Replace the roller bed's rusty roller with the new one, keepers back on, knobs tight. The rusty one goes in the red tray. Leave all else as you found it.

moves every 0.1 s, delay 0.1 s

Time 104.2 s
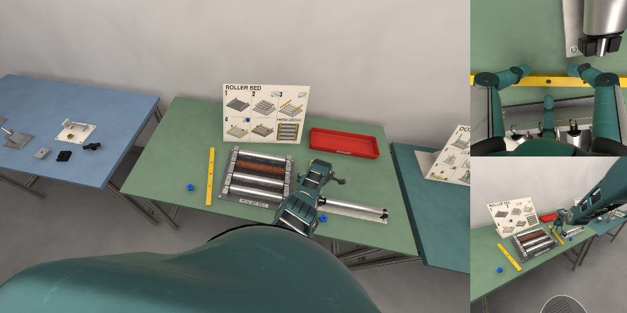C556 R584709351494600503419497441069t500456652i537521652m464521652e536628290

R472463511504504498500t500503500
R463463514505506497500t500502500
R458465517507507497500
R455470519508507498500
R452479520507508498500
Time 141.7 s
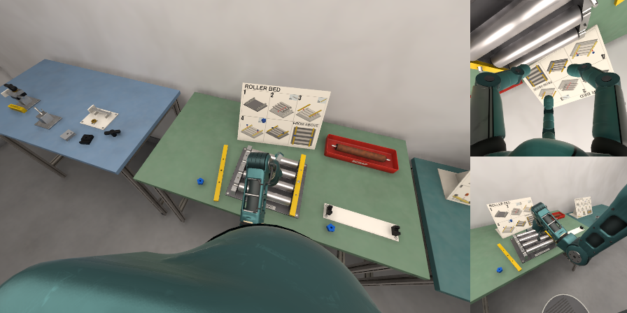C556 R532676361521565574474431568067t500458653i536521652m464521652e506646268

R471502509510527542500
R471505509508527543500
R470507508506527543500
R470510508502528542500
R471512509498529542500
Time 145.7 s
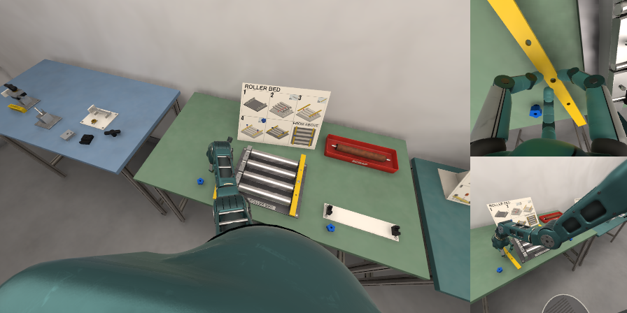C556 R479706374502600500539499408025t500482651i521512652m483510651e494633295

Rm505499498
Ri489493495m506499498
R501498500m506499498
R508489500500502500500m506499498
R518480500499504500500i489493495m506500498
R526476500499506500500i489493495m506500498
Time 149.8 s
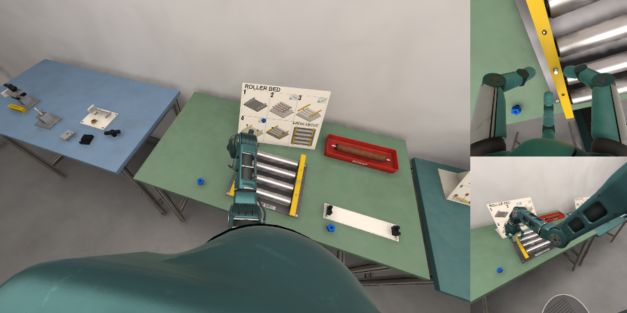C556 R501692373503600505546503411056t500464653i534519652m470517652e504637288

R487495492527459494500i502501500
R486496492530461490500
R487497493530463486500
R486497494527463482500
R485497494523463477500
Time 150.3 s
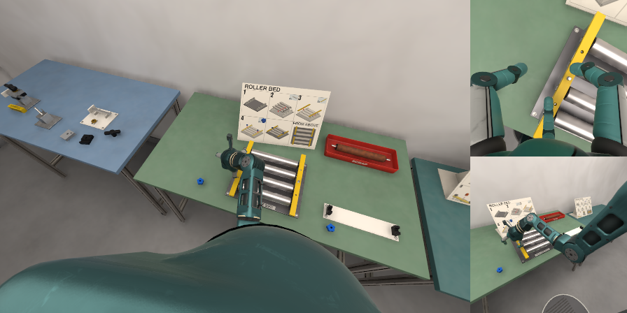C556 R494688371497585553595518475076t500454652i540523652m460523652e505645270

R484498494519463472500
R484499494516464469500
R483500494512464468500
R483500494509464466500
R483501495507465465500
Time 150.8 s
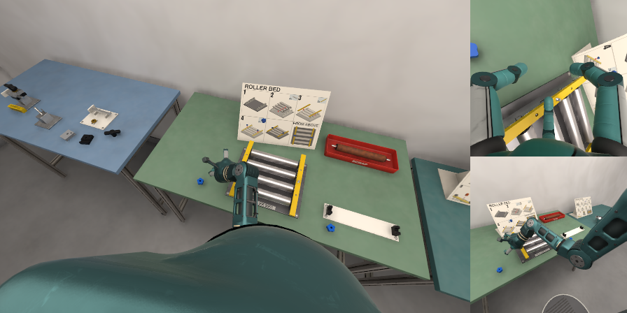C556 R485687367490566575584466542076t500454652i540523652m460523652e503646266

R483503495506466465500
R483504495505465465500
R483505495504465465500
R483507495501464466500
R483508494497463467500
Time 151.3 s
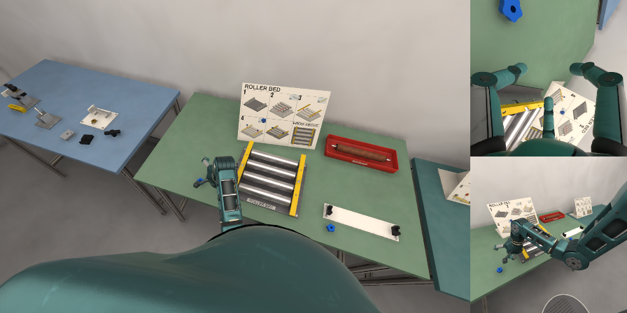C556 R475689364483566573505426567076t500454652i540523652m460523652e498645269

R484508495494462468500
R484510496492461471500
R484511497489460474500
R484511497487458477500
R484511497485457481500
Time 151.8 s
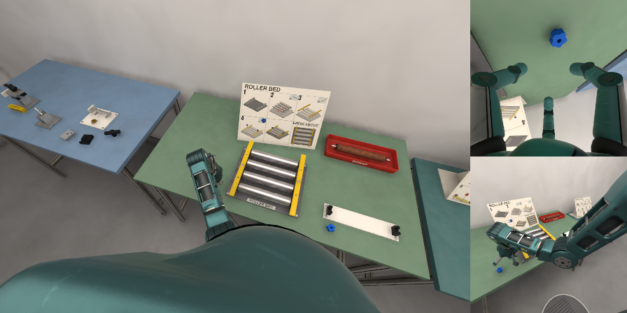C556 R466694361478584549423454545076t500454652i540523652m460523652e489641279

R485511497483456485500
R486511497483457490500
R488511497485461494500
R490508497488469497500
R494504498492481499500
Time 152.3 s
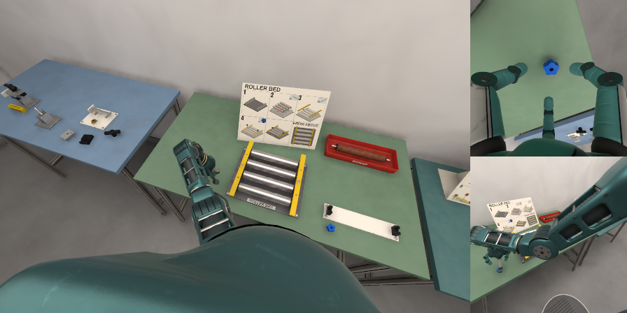C556 R458701358479598503404481480076t500454652i540523652m460523652e480631293

R497502499496491500500
hold
hold
hold
R500506500t500506500i495497500m505497500
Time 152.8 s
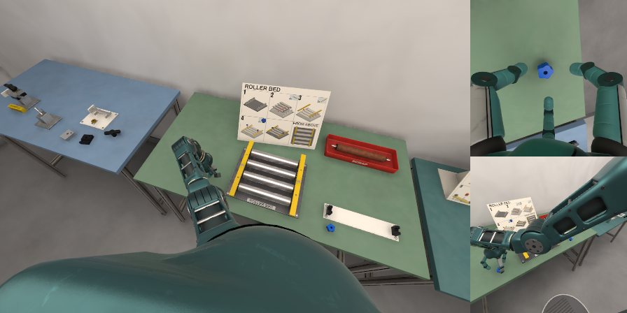C556 R457702358481598492409479464076t500454652i540523652m460523652e478627297

R500511501t500511500i490494500m509495500
R500513501t500512500i490494500m510494500
R500512501501500500500t500512500i490494500m510494500
R500512500t500512500i490494500m510494500
R500511500t500512500i490494500m510494500
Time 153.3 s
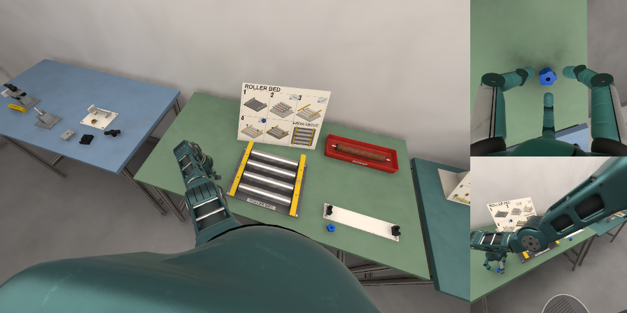C556 R457708358481598492409479464049t500468652i529517652m471517652e477625299

R500507500t500512500i490494500m510494500
Rt500502500i495497500m505497500
Rt500509496i488493494m512493494
R500499500t500522488i472484482m527484482
R500493500t500534478i461477466m539477467
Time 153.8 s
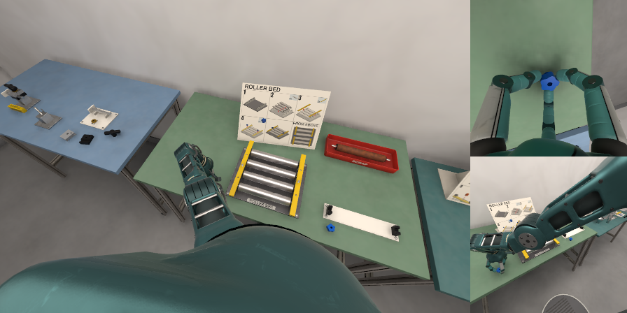C556 R457711358481598493409479464028t500478652i519511652m480511652e477623301

R500487500t500534478i460477466m539477467
R500484499m538478468
R500485500m537478469
R500491500
R500497500
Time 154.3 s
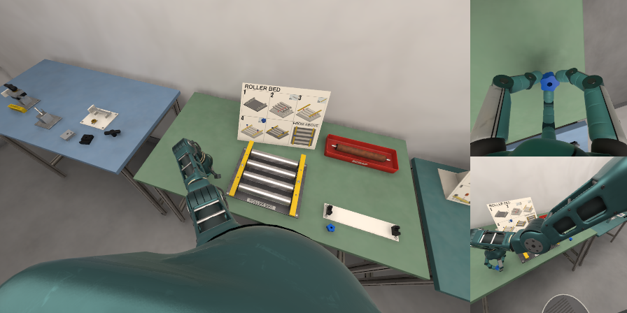C556 R457704358481598493409479464025t500480651i519511651m482510650e478627298

hold
hold
R513493504508493497500
R527485508517485493500
R541479510520479491500
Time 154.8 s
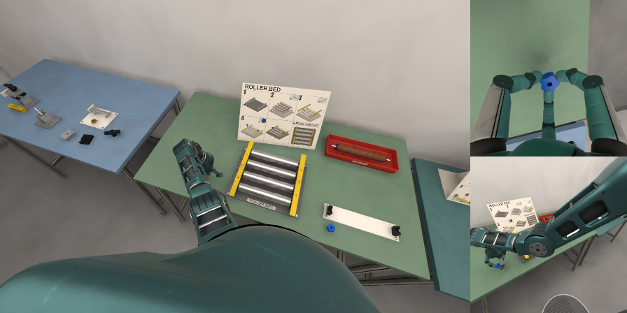C556 R461702359484599499412486456024t500480651i519511651m482510650e480629294

R551475514518473490500
R557476518506469492500
R558480520493468493500
R559484524485467495500
R557490523481467497500t500533478i461476466m537478470
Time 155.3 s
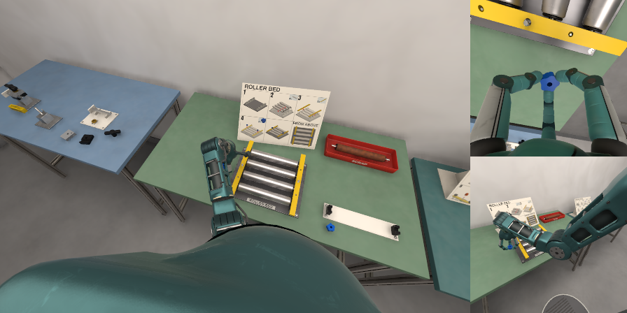C556 R489690369494600504447500415024t500480651i519511651m482510650e493639285

R545500517486474498500i461476466m537478470
R530509509493483499500i461476466m537478470
R515507503498492500500i461476466m537478470
R504501500500498500500i461476466m537478470
Ri461476466m536478470
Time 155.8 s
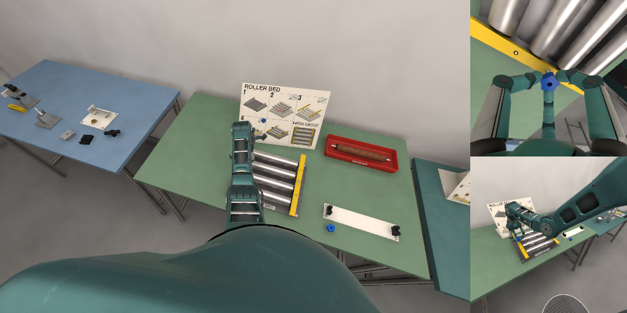C556 R506691374498599484478484404024t500480651i519511651m482510650e502629300

Ri461476466
Ri461476466
Ri461475466
R501502499502499500500i461475466
R501505498504499500500i461475465
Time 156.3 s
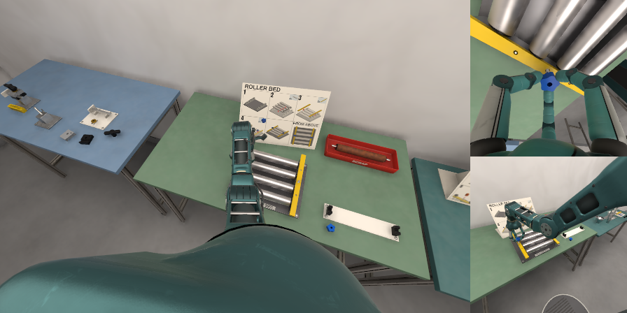C556 R506691374498599485478485404024t500480651i519511651m482510650e503629300

R500507498504500500500i461475465
R500506500i461475465
R500506501501500500500i461475466
R500506501i461475466
R501505500500503499500i461475465
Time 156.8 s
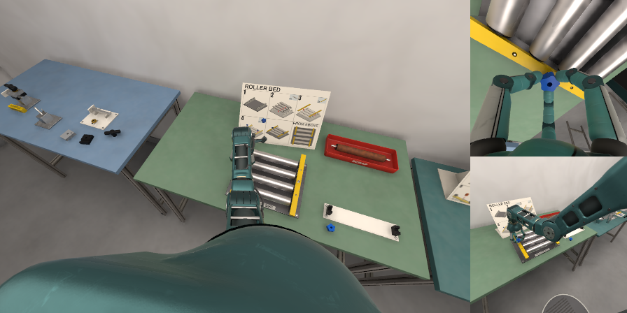C556 R506695374498599489479489403024t500480651i519511651m482510650e503631297

R501502501500509499500i461475465
R502501500500522500500i462475466
R502501500500540500500i461475466m536478471
R502502500500553500500i462475466m536478471
R502502499499558501500i462475466m536478471
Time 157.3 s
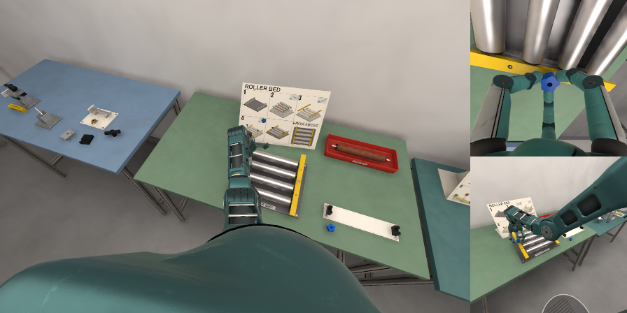C556 R506695374494599491439489422024t500480651i519511651m482510650e501630299

R502501499499559503500i462475466m536478471
R502502499499559505500i462475466m536478471
R502502498499559507500i462474465
R501501498501559507500i461474466
R500501498501559505500i461474465m537478470
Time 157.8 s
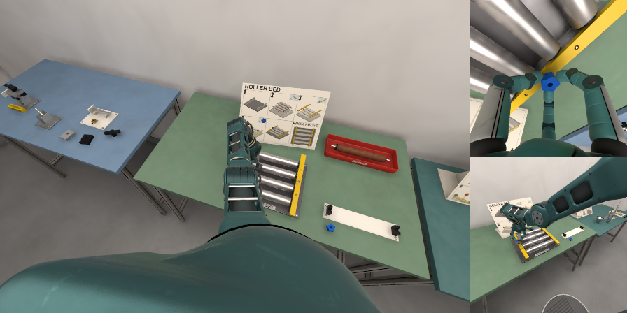C556 R507695374481598505404481520025t500481650i519511651m482510651e501620310

R499501499501559503500i462474465
R498502499500559502500i461474464
R498501500500559501500i461474464
R498501501501559501500t501532480i461474465
R498502501501560501500i461474464
